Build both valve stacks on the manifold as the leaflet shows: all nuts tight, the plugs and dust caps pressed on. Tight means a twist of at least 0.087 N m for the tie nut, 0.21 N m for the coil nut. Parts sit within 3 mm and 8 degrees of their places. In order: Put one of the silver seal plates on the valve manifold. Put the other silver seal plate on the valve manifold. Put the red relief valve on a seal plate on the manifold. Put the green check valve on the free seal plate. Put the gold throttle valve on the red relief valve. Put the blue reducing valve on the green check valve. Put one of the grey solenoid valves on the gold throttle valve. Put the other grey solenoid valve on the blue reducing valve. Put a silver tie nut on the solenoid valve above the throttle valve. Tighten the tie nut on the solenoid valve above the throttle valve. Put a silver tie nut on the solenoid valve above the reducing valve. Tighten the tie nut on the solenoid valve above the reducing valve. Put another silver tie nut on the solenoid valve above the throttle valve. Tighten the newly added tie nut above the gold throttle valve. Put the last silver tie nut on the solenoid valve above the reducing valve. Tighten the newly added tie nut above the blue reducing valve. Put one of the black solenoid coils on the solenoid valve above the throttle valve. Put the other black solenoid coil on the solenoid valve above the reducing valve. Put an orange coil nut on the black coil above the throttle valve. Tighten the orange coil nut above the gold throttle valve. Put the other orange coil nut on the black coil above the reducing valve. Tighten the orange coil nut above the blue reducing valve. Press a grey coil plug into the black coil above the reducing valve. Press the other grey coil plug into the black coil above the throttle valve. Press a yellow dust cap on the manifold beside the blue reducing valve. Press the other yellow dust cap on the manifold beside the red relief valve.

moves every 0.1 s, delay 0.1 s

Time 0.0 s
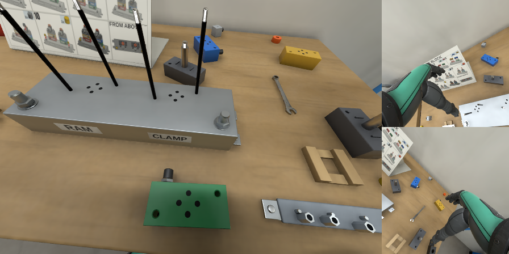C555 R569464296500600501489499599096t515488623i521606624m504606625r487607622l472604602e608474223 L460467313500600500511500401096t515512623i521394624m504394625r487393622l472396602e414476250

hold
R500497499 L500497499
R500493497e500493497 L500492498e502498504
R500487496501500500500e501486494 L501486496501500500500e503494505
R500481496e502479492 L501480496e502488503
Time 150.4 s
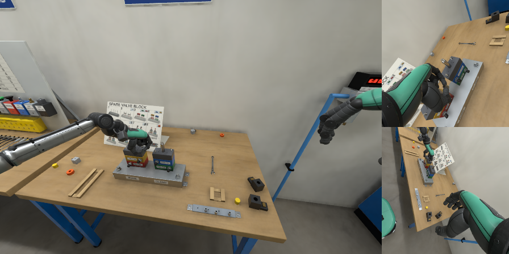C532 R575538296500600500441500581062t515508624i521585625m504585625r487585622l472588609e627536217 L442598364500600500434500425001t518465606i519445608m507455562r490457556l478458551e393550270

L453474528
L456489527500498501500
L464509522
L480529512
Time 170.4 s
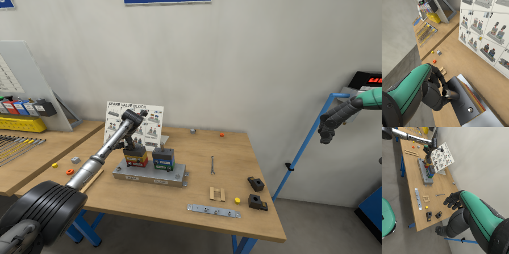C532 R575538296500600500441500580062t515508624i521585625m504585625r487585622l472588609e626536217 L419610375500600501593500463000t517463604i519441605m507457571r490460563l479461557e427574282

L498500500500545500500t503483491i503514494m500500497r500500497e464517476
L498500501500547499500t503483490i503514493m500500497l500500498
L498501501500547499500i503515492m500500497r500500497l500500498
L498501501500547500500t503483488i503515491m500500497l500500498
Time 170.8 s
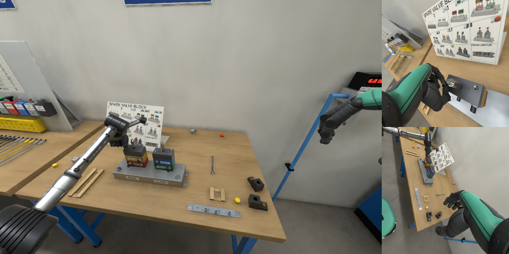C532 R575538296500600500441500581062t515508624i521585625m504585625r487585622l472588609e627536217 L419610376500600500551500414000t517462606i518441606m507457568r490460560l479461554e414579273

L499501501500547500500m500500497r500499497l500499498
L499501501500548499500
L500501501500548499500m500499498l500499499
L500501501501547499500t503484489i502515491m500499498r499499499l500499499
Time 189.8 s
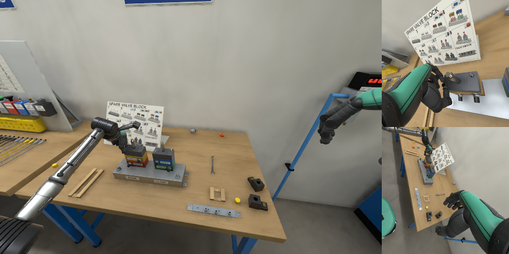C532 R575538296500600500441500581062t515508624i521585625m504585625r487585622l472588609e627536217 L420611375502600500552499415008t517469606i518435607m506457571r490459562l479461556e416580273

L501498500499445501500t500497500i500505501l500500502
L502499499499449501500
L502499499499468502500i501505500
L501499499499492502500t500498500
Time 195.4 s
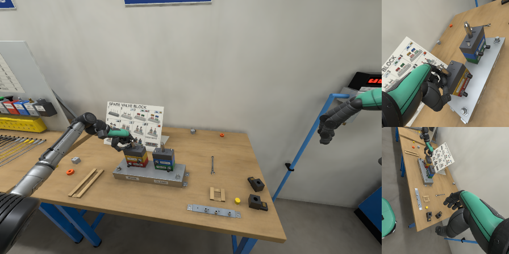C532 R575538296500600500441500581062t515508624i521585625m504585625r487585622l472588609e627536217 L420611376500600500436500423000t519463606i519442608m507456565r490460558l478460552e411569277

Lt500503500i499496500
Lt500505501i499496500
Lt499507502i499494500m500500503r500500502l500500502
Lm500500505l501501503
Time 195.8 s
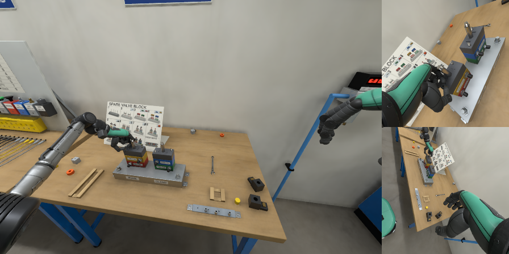C532 R575538296500600500441500580062t515508624i521585625m504585625r487585622l472588609e627536217 L419611376500600500436500423005t519467606i518437608m507456566r490460559l478461553e411569277

Lt499504500i500498499m500500506r500499505l501500505
Lt499502499
L500500500500496500500m500500503r500499503
L500500500500490500500r500500502l500500502
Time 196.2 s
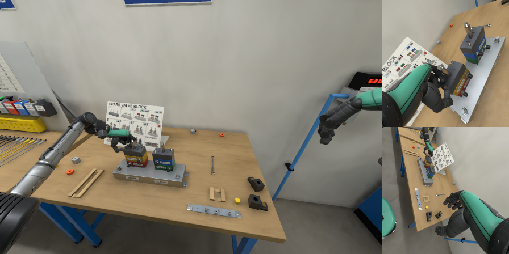C532 R575538296500600500441500581062t515508624i521585625m504585625r487585622l472588609e627536217 L420611376500600499436500423012t518472607i517434607m507457573r490460564l479461558e411569277

L500500500500482500500r500500502
L500500500500476500500
L500500499500470500500
L500500499500467500500
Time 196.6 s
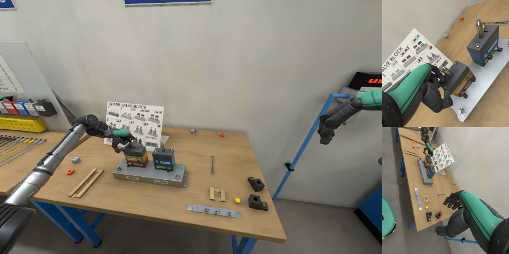C532 R575538296500600500441500581062t515508624i521585625m504585625r487585622l472588609e627536217 L419611376500600500460500408012t518472606i517434607m507457574r490460566l479461559e408575272

L500500500500470500500
L500500500500475500500
L501500500500482500500
L501500500500489500500t500499500i500501500
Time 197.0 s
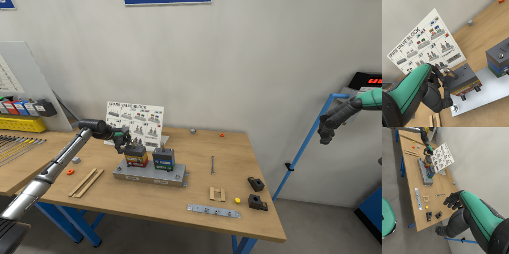C532 R575538296500600500441500581062t515508624i521585625m504585625r487585622l472588609e627536217 L419611376500600500499500400012t518472606i517434607m507457574r490460566l479461560e408578269

L500500500500495500500t500495500i501505500
hold
Li501505500
Li500505500
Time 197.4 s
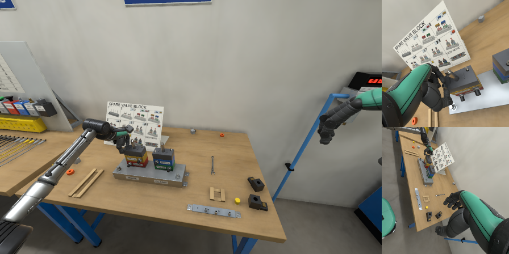C532 R575538296500600500441500580062t515508624i521585625m504585625r487585622l472588609e627536217 L420611376500600500506500400006t518468606i518438607m507457574r490460566l479461560e408578269

Lt500499500
Lt500498500i500505500
Lt500497500i500499500
Lt500496500
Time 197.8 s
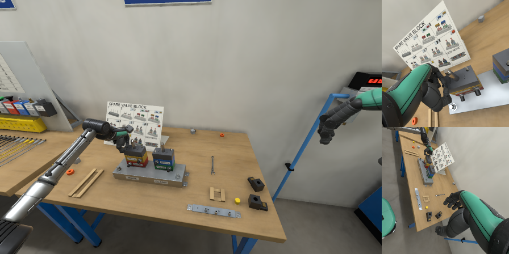C532 R575538296500600500441500580062t515508624i521585625m504585625r487585622l472588609e627536217 L420611376500600500506500400002t518466606i518442608m507457574r490460566l479461560e408578269

hold
Lt500497500
Lt500497497i501506497m500500499r500500499l500500499
Lt501490493i502513493m500500497r500500497l500500498
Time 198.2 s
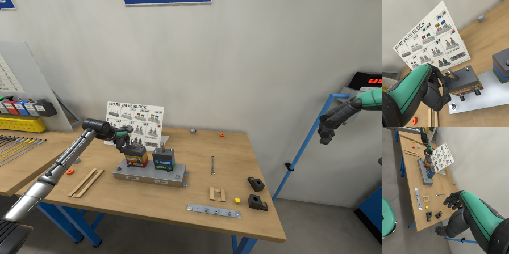C532 R575538296500600500441500581062t515508624i521585625m504585625r487585622l472588609e627536217 L420611376500600500506500400000t518463607i518440608m507457574r490460566l479461559e408578269

Lt502483488i504518488l501500497
Li504518488m500500497r500500497
Lt502482488i504518488m500500497r500500497l501499497
Lm500500497
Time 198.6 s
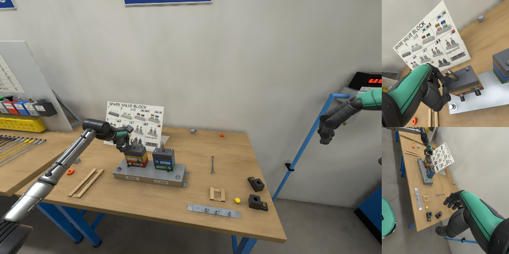C532 R575538296500600500441500581062t515508624i521585625m504585625r487585622l472588609e627536217 L420611376500600500506500400000t518462606i518441607m507456570r491460562l479461556e408578269

Lt502482489i504519488m500500497r500500497l500500498
Lm500500497r499500497l500500498
hold
Lm500500497r500499497l500499498
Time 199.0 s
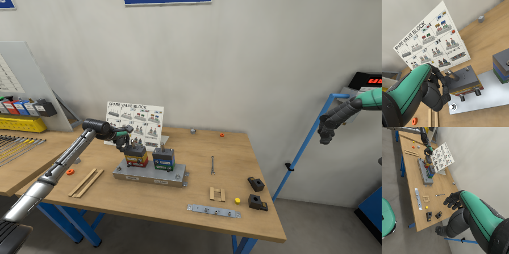C532 R575538296500600500441500581062t515508624i521585625m504585625r487585622l472588609e627536217 L420611376500600501506501400000t518462606i518442608m507456566r490459558l479460553e408578269

hold
hold
L499500499499506500500m500499498r499499499l500499499
L499500500499513501500
L499500500500516501500
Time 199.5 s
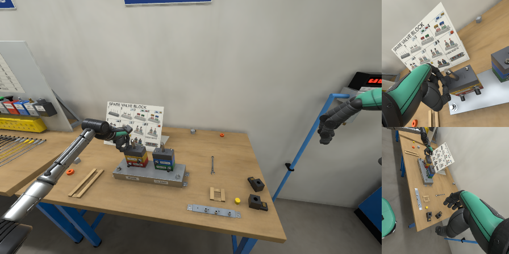C532 R575538296500600500441500581062t515508624i521585625m504585625r487585622l472588609e627536217 L419611376500600500497500400000t518462606i518442608m507456563r490458556l478459551e408578270

L499500500500517500500r500498499
L500500500500518500500
L500500500500518500500
L500500500500518500500
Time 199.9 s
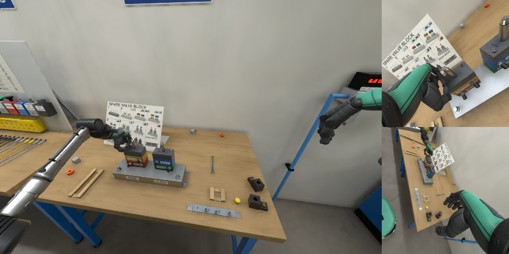C532 R575538296500600500441500581062t515508624i521585625m504585625r487585622l472588609e627536217 L419611376499600500473500404000t520462606i518442608m507455563r490457556l478458551e407576271

L500500500500517499500
L501500500500513499500
L501500500501509500500
L500500500500507500500
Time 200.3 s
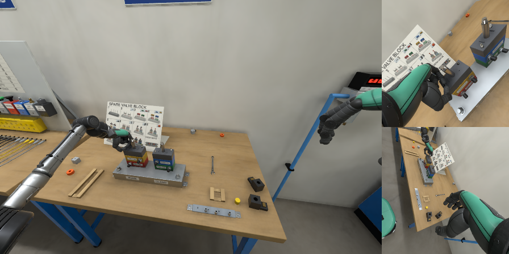C532 R575538296500600500441500581062t515508624i521585625m504585625r487585622l472588609e627536217 L419611376500600500456500410000t521463606i518442608m507455563r490457556l478458551e408573273

L500500500500506500500
L500500500500506500500i504519486
L501500500500507500500
L501500500500510500500
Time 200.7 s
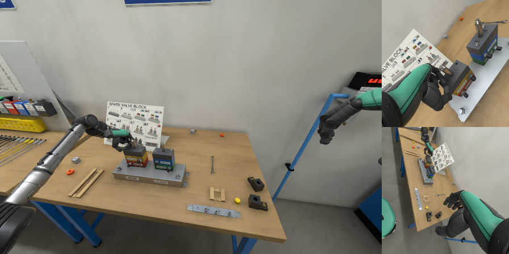C532 R575538296500600500441500581062t515508624i521585625m504585625r487585622l472588609e627536217 L419611376499600500447500415000t521463606i519441608m507455563r490457556l478458551e409572275

L500500500500513500500
L500500500500510500500t498484490i504518487
Lt497489493i503514490m500499499r500500499l500499499
Lt496493495i502511493
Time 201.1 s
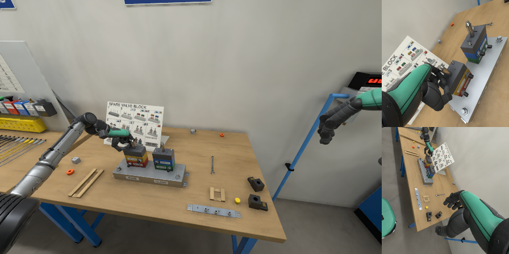C532 R575538296500600500441500581062t515508624i521585625m504585625r487585622l472588609e627536217 L419611376499600500437499423000t521463606i518442608m507455562r490457556l478458551e411569277

Lt495494496i502510493
Lt496492495i503511493
Lt497490494i503512492m500500501r500500501
Lt499495497i501506496r500500501
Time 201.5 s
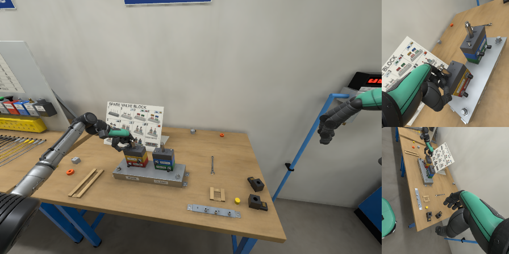C532 R575538296500600500441500581062t515508624i521585625m504585625r487585622l472588609e626536217 L420611376499600500437499423000t519463606i522444607m507454562r490457555l478457550e411569277

Lt501500500i497499501m500500499r500500499
Lt499501500i495497501m500500499r500500499
L498500500501501500500t500502500i498496501
Lt500503500i499496500
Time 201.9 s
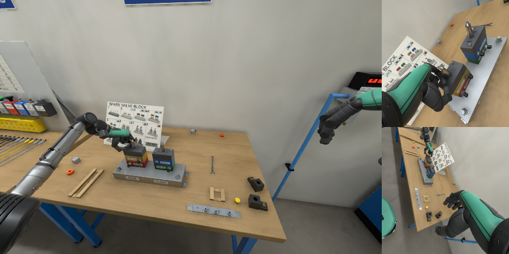C532 R575538296500600500441500581062t515508624i521585625m504585625r487585622l472588609e627536217 L419611376499600500437500423002t520465606i519441608m507454561r490457555l478457550e411569277

L499500500t500503500i499496500
Lt499506501i499494500m500501505r500502503l500501501
Lt498506501m500502507r500502506l501502505
Lm500501506r500501505l501503507
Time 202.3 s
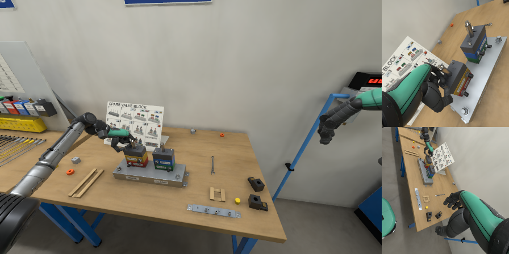C532 R575538296500600500441500581062t515508624i521585625m504585625r487585622l472588609e627536217 L419611376500600500436500423010t519470607i518435608m507456566r490459558l478459552e411569277

Lt498502499m500500506r500501507l500501504
Lm500500506
Lr500501505l500500502
Lr500500502
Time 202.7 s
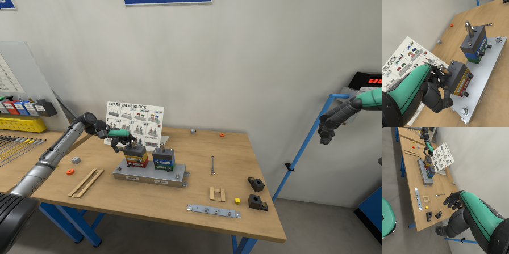C532 R575538296500600500441500581062t515508624i521585625m504585625r487585622l472588609e627536217 L419611376500600500436500423012t518472606i518434608m507456573r490460565l478460556e411569277

hold
Ll501500501
L500500500500497500500l501500501
L500500500500492500500
L500500499500484500500l500501501
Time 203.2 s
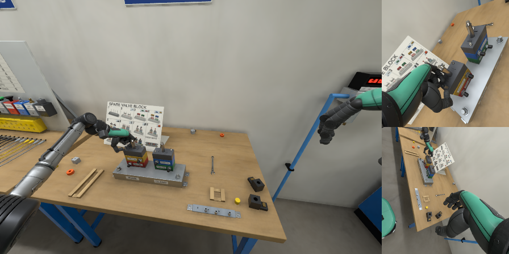C532 R575538296500600500441500581062t515508624i521585625m504585625r487585622l472588609e627536217 L419611376500600500440500420012t517472606i518434608m507456574r490460566l479460559e410570276

L499500499500477500500
L499501499499471500500
L500500500499468500500
L500500500500470500500
